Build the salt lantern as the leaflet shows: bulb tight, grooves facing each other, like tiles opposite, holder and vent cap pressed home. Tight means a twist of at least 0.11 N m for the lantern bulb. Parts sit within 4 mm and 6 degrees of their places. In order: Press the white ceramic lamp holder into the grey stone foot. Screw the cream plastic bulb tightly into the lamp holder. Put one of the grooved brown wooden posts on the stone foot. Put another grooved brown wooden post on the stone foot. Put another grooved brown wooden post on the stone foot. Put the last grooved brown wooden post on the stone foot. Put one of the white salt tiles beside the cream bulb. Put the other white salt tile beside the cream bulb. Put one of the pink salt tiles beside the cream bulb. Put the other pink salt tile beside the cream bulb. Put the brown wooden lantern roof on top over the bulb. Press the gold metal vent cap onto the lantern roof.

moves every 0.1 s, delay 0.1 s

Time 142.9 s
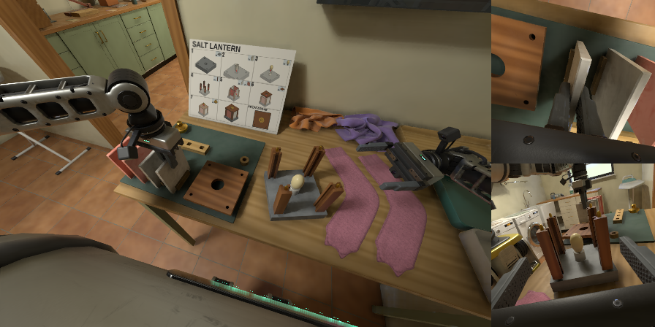C552 R576584314400501496496500600110e615557252 L445595324499600501406499534010e382535289 E514552

L500487500
L500483500
L500479499
L500475500e499491501
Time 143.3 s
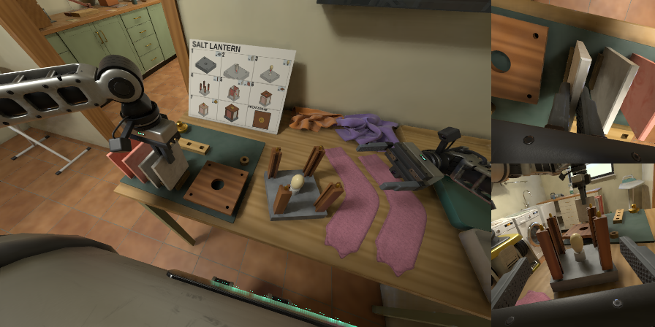C552 R576584314400501496496500600110e615557252 L444588324500600501406499534010e381534289 E514552

L502471500
L505470499
L513474497500498500500
L522477496500496500500
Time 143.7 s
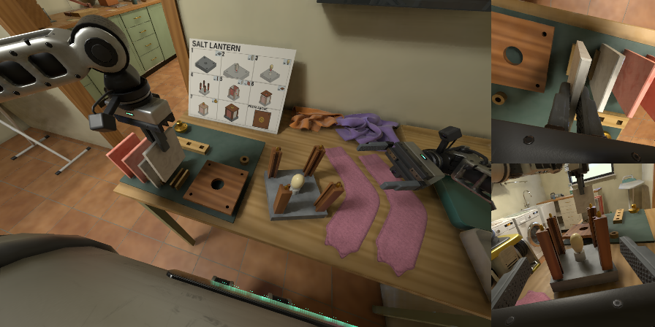C552 R576584314400501496496500600110e615557252 L447575323500600501406499533010e383530292 E514552

L529479495500495500500
L532481495500494500500
L532481494500494500500
L533479494500494500500e526486524
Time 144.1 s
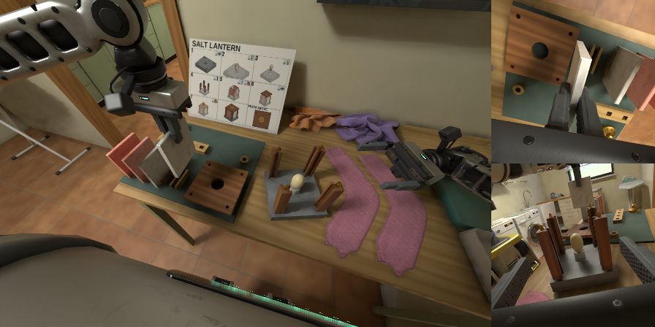C552 R576584314400501496496500600110e615557252 L459567321499600501403499526010e390528300 E514552

L533479494500494499500
L533479495500495499500
L533479495500495500500
L533480494500494500500e531481516
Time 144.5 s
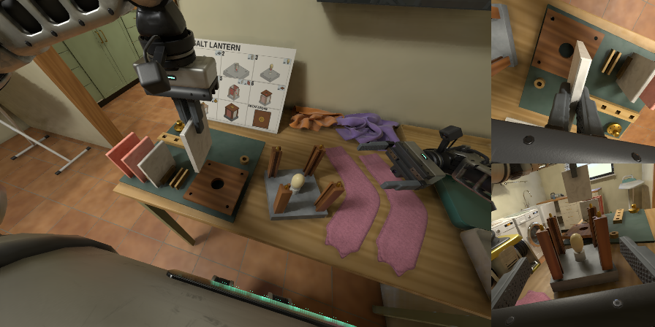C552 R576583314400501496496500600110e615557251 L475557318499600500401499516010e406520313 E514552

L534485494500494500500e530477512
L535490495500495500500e531481511
L534494495500496499500e531489510
L532497495501496499500e529492508
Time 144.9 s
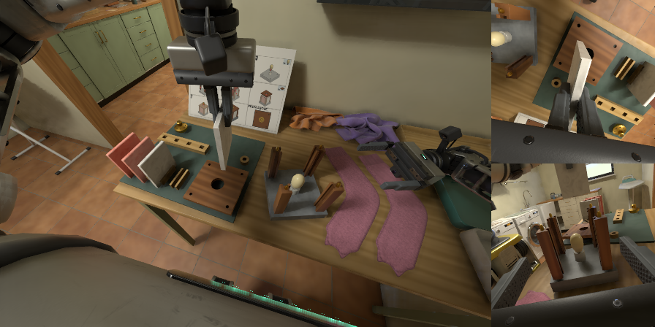C552 R576584314400501496496500600110e615557252 L489552316499600500400499509010e417514317 E514552

L530499495501496500500e529493507
L530499494500496500500e530494506
L531500494500496500500e530496505
L531500494500496500500e530495503
